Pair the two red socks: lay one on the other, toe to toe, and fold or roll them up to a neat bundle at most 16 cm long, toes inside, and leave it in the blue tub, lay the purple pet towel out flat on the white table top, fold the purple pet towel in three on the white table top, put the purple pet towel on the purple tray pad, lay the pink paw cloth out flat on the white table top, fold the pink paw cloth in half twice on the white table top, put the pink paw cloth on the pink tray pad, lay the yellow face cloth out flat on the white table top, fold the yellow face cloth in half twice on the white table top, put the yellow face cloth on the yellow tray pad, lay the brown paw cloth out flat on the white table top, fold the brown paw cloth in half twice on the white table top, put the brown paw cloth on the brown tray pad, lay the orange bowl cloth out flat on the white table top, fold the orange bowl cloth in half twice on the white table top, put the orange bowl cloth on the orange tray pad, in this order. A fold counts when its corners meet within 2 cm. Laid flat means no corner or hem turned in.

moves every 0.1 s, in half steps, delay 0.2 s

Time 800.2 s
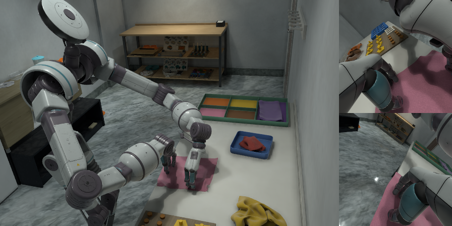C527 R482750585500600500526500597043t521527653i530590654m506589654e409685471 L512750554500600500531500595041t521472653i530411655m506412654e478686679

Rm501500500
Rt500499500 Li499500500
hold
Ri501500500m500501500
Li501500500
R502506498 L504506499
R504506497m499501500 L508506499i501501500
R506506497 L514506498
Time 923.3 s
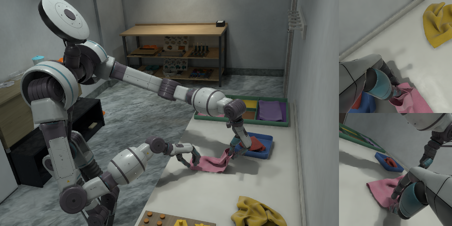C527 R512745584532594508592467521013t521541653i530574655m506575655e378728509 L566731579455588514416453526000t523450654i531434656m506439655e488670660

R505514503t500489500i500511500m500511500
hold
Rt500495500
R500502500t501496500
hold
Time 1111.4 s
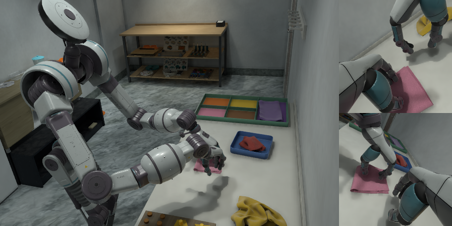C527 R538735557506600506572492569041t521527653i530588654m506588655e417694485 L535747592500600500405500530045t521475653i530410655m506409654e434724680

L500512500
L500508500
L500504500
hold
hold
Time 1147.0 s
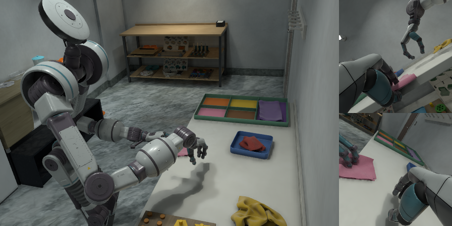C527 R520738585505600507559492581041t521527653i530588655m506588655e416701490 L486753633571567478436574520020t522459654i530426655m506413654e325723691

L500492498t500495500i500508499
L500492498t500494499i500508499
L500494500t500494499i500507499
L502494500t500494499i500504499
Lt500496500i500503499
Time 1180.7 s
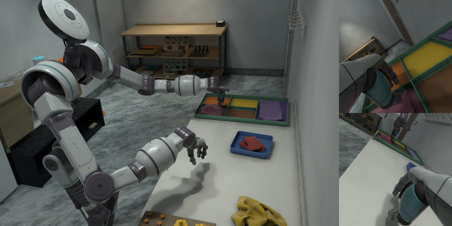C527 R520738585505600507559492581041t521527653i530588655m506588655e416700490 L576739755506598520469521407025t521465653i530419655m506419655e448690730

L500500500502500500500
hold
hold
hold
hold
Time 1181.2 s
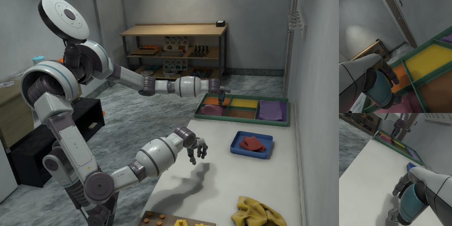C527 R520738585505600507559492581041t521527653i530588655m506588655e416700490 L576739755507597523471524407025t521465653i530419655m506419655e449690730

L498500502
hold
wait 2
L499500496498506502500
L496498490496512503500t501501500i500499500m500499500
L494496489495518505500
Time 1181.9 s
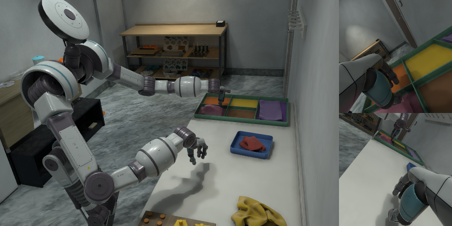C527 R520738585505600507559492581041t521527653i530588655m506588655e416700490 L576739755507597523471524407025t521465653i530419655m506419655e448690730

L492496487491522506500t500501500e477490532
L494494487489526506500t500501500
L493496485489530508500
L493496485489532508500
L494496487489530506500t500501500i500499500m500499500
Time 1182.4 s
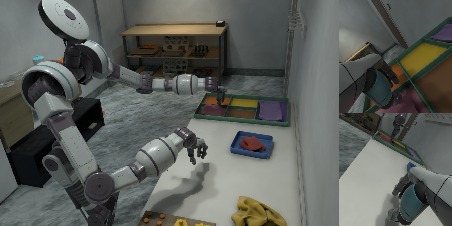C527 R520738585505600507559492581041t521527653i530588655m506588655e416701490 L574738752506599516453517414027t521466653i530418655m506418655e442688738

L496498489487530506500
L496500490487530508500
L497498492489530508500
L495500493489530506500t500501500
L497498494489530506500
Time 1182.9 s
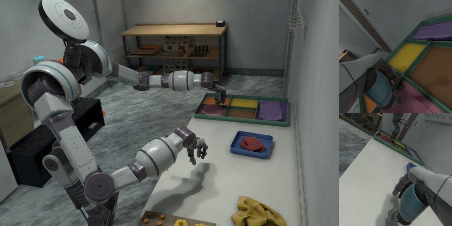C527 R520738585505600507559492581041t521527653i530588655m506588655e416701490 L573738748501600505430505429029t521467653i530417655m506417655e438684744

L497498496489530508500i500499500m500499500
L498500498491532508500
L500504498495532507500t500501500i500499500
L500508498497532507500
L500510498495532507500i500499500m500499500
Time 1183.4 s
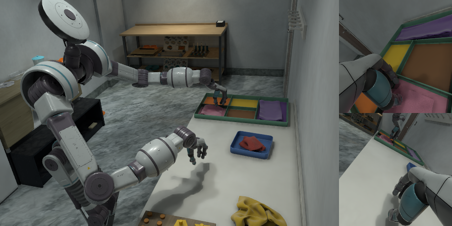C527 R520738585505600507559492581041t521527653i530588655m506588655e416701490 L572738746495600498413495452031t521467653i530416655m506416655e436680748

L498512500495532507500
L498514500497530507500t500501500i500499500
L500514500497528507500
L500512498497526507500
L500512500497522505500
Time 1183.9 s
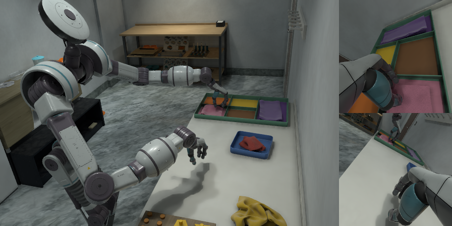C527 R520738585505600507559492581041t521527653i530588655m506588655e416701490 L571741746488599498403488479033t521468653i530415655m506415655e438678748

L500510500498516502500
L500504500498508502500
hold
L500500500500500500500
hold
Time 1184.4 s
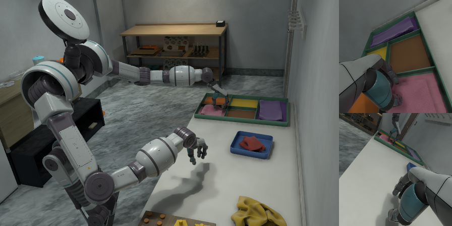C527 R520738585505600507559492581041t521527653i530588655m506588655e416701490 L571743746484599499401484493033t521469653i530415655m506415655e440678747

L500502500
L498508500
L496516503
L498518502e500498500
L500514500
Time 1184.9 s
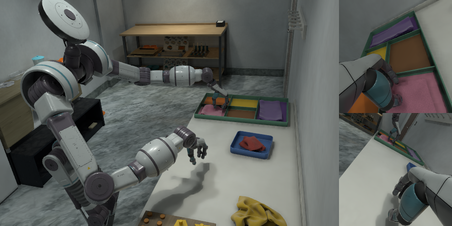C527 R520738585505600507559492581041t521527653i530588655m506588655e416701490 L571744746484599499401484493033t521469653i530415655m506415655e440679747

L500510500
L498512500
L500508500
L500504500
L500504500
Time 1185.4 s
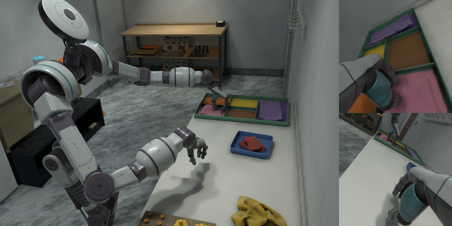C527 R520738585505600507559492581041t521527653i530588655m506588655e416700490 L570747746484599499401484493033t521469653i530415655m506415655e440679746

Lm500499500
L500502502
L499502504m500498500
L499502506
L499502508
L499502508
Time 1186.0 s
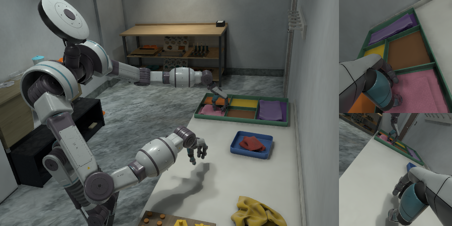C527 R520738585505600507559492581041t521527653i530588655m506588655e416700490 L570748747485599499401485493033t521469653i530415655m506415654e440679746

L499502508
L499502506
Lm499499501
L501502504
hold
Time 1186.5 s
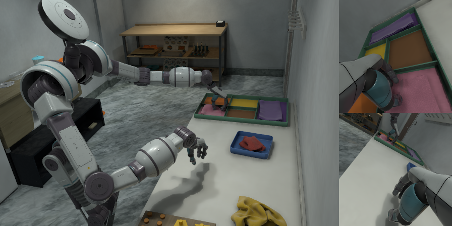C527 R520738585505600507559492581041t521527653i530588655m506588655e416700490 L570748748485599499401485493033t521469653i530415655m506415654e440678747

Lm500498501
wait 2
L500490500
L500478498i500501500m500499501
L500468498501494496500t500499500m500501500
L497466496502486489500t500498500i500502500m500503499
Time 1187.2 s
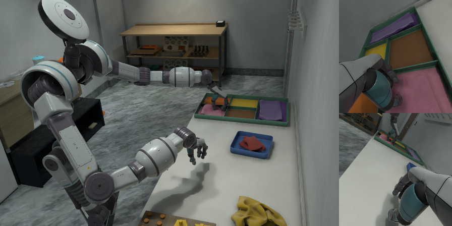C527 R520738585505600507559492581041t521527653i530588655m506588655e416700490 L570747749485599499401484493034t521469653i530415655m505414655e439678747

L493466495503480485500t501497499m500502499
L490466490505476483500t501491499i500506499m500504499
L489470484505474483500t500498500i500503500m500503500
L488474480505474483500t500497500i500503499m500501500
L488484478505474481500t501489497i500508498m500504499
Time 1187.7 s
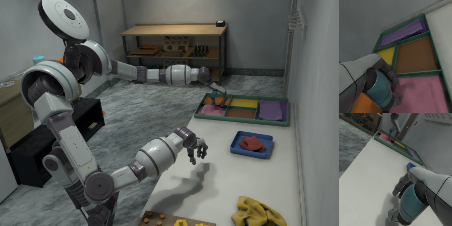C527 R520738585505600507559492581041t521527653i530588655m506588655e416700490 L569738747496600501403496477024t522463652i530420654m505418654e431677753

L488490480505472481500t500500501i500502500m500502500
L488498478507474484500t500502500i500498500m501500500
L488500476510474486500t500497500i500502500m500502500
L487504474512474488500t500500501i500501501m500502501
L485504474514472487500t500499500i500499500m500500501
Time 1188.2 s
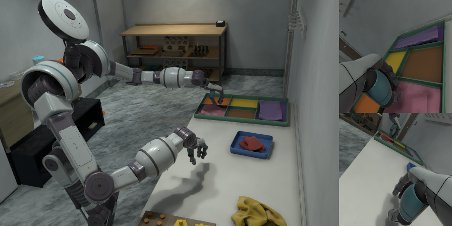C527 R520738585505600507559492581041t521527653i530588655m506588655e416700490 L567734742512599507412513455020t522461653i530422654m506420654e424683753

L485504472514472487500t500491498i500505499m500504499
L483504471514472487500t499499501i500502501m500503500e503538469
L482506469514472487500t500499500i500501500m500502499
L482506467514472487500t501493498i500504498m500504499
L482508467514472487500t500501500i500501500m500502500
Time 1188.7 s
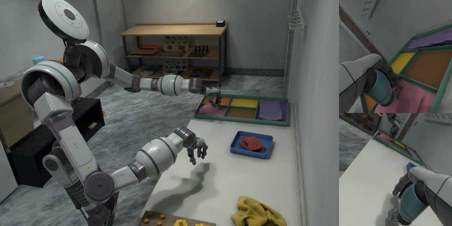C527 R520738585505600507559492581041t521527653i530588655m506588655e416701490 L563734735521596521428530437009t522455652i530426654m506424654e423693746

L480508467516474489500t500498500i500502500m500501500
L480510467514474489500t499506502i500496502m500499501
L480510469512476490500t500502501i500500501m500501501
L483510473511480492500t500499500i500501500m500501500
L488508480510486496500t500500501i500501500m500501500
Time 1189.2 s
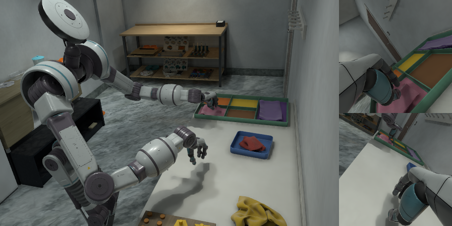C527 R520738585505600507559492581041t521527653i530588655m506588655e416700490 L558735728525589537450545426009t522455653i530427654m506426654e425703734

L494504491506492499500t500501500i500501500m500501500
L497504496502496500500
hold
hold
L495498509498502502500i500499500m500499500e497490515
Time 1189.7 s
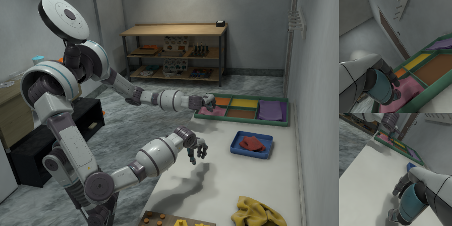C527 R520738585505600507559492581041t521527653i530588655m506588655e416700490 L556736725525586544458550424008t521456653i530428655m506427654e426706730

L489496516494502503500t500502500i500498500m500498500
L482496523491504506500i500497500
L477498528489506506500
L475496533489506508500t500503500i500497500m500497500
L475498531487506508500t500502500m500498500
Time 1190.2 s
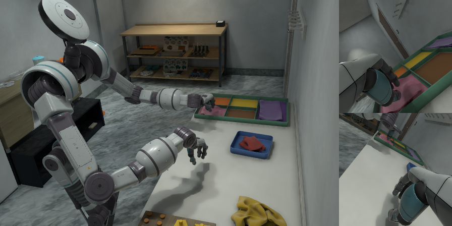C527 R520738585505600507559492581041t521527653i530588655m506588655e416700490 L553736728523589539455546423012t521458653i530426655m506426654e422703736

L479496530487506508500t500503500i500497500m500496500
L479500528487506508500m500498500
L484508525485504509500
L485520519485504509500e483484521
L491522516487504508500
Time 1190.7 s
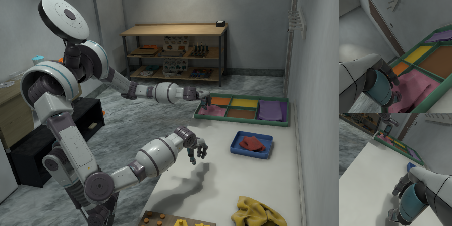C527 R520738585505600507559492581041t521527653i530588655m506588655e416700490 L547736735518594528448534422019t521461653i530422655m506422654e415699744

L494520511491504506500
L495518505
L494514503
L492512501
L490512502
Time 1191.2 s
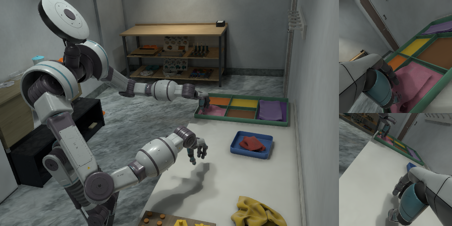C527 R520738585505600507559492581041t521527653i530588655m506588655e416700490 L545741738514597520444524421019t521462653i530422655m506422654e412697746

L488512502
L489512504
L489512504
L488512502
L490512502
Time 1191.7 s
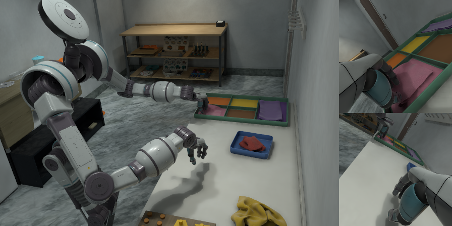C527 R520738585505600507559492581041t521527653i530588655m506588655e416700490 L542744739514597520444524421019t521462653i530422655m506422654e409698747

L492510501
L494506501
L496506501
hold
hold
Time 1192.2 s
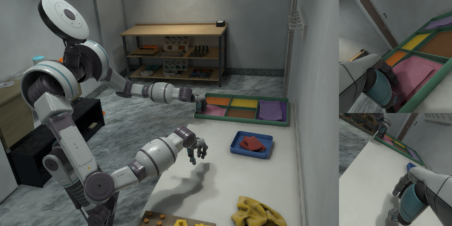C527 R520738585505600507559492581041t521527653i530588655m506588655e416700490 L540747739514597520444525421019t521462653i530422655m506422654e407698747

hold
Lt500501501
hold
Lt500502501
Lt500502500
hold
L500500500
L500492500
L500482500
L502468500
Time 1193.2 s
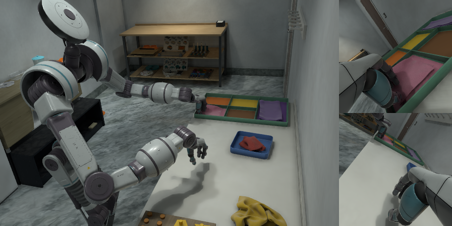C527 R520738585505600507559492581041t521527653i530588655m506588655e416700490 L539747739514597520444524421020t521462653i530422655m506422654e407698747

L506458497e512484510
L513456492502500500500t500499500
L518464487506498499500
L523480480509496494500
L526488473515494491500
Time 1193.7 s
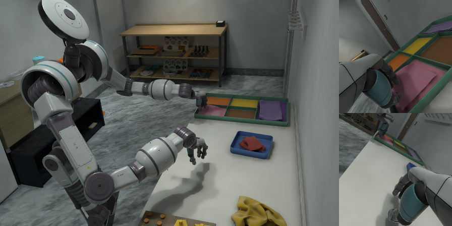C527 R520738585505600507559492581041t521527653i530588655m506588655e416700490 L541738738515597521444526421020t521463653i530422655m506422654e411696748

L531494468518492489500
L536494463518492489500
L538498461518492489500
L538500463516492489500e545520456
L533500466513494492500
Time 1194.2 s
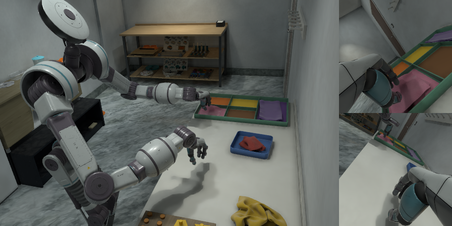C527 R520738585505600507559492581041t521527653i530588655m506588655e416700490 L549735731521591535452540422020t521462653i530422655m506422654e421702738

L526500475509496494500
L514500485506498497500
hold
hold
hold
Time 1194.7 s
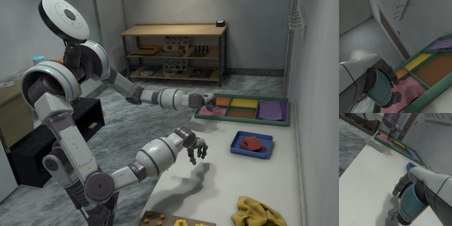C527 R520738585505600507559492581041t521527653i530588655m506588655e416701490 L556734725524587544458550424020t521462653i530422655m506422654e427705731

L492500512496502503500
L484500523491504506500
L472500535485506509500
L466502540481508509500
L463506543480510512500e457470554
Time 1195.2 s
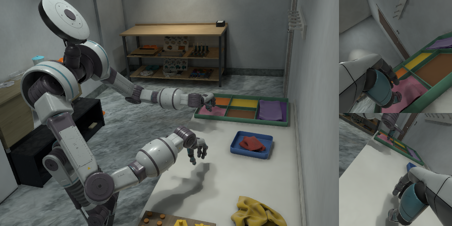C527 R520738585505600507559492581041t521527653i530588655m506588655e416701490 L554734727523588541456547424020t521462653i530422655m506422654e425704734

L464508541480510514500
L467512534482508511500
L470520526483506509500
L475530519491504506500
L480538514
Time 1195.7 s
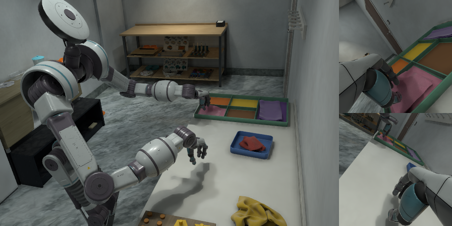C527 R520738585505600507559492581041t521527653i530588655m506588655e416701490 L544737737516596523445527421020t521462653i530422655m506422655e412697747

L489538506
L496530501
L500516500
L500510500
L500506500
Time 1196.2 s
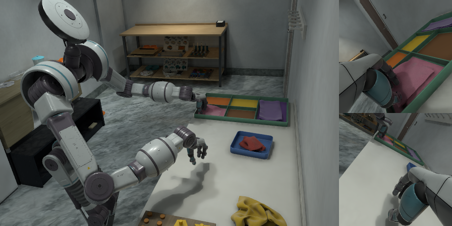C527 R520738585505600507559492581041t521527653i530588655m506588655e416701490 L541746739514597520444524421020t521462653i530422655m506422655e408698747

L500506500
hold
hold
L498502500t500501500
L496502503
Le499494506
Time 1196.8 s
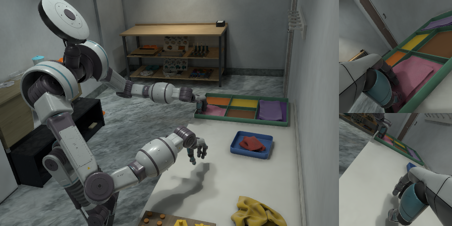C527 R520738585505600507559492581041t521527653i530588655m506588655e416701490 L541747739514597520444525421019t521462653i530422655m506422655e408699747

L496502503
L496502503
L495502505
Lt499502501
L494500503
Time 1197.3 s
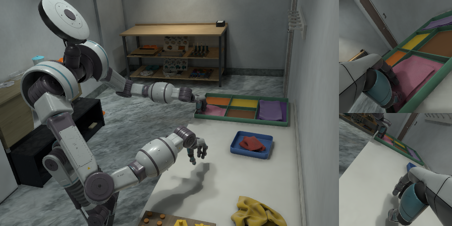C527 R520738585505600507559492581041t521527653i530588655m506588655e416701490 L540747739514597520444524421019t522461653i530422655m506422655e407698748

L494502503
L494502503t499502500
hold
Lt499503500
hold
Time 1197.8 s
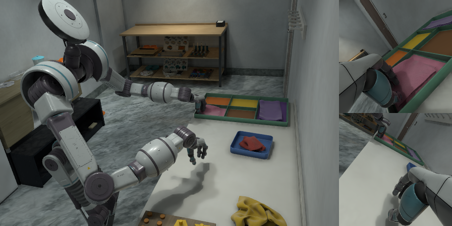C527 R520738585505600507559492581041t521527653i530588655m506588655e416701490 L538747740514597520444524421019t522462653i530422655m506422655e406697749

L500502500
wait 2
L500492500
L500480500
L504464497
L507454495t500499500
L514458489502498500500t500498500
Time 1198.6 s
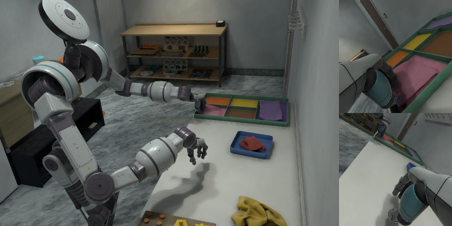C527 R520738585505600507559492581041t521527653i530588655m506588655e416701490 L538743740514597520444525421022t521464653i530422655m506422655e407696750

L520470484506496497500
L524482477511494494500e531508480
L530490472515494491500
L535492467518492489500
L538498463518492489500
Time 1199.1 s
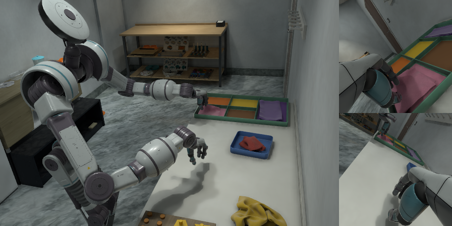C527 R520738585505600507559492581041t521527653i530588655m506588655e416700490 L544735736518595527448532421020t521462653i530422655m506422655e414697746

L541498458516494489500
L541498458515494491500
L534500464513494492500
L525500471511496494500
L513502483
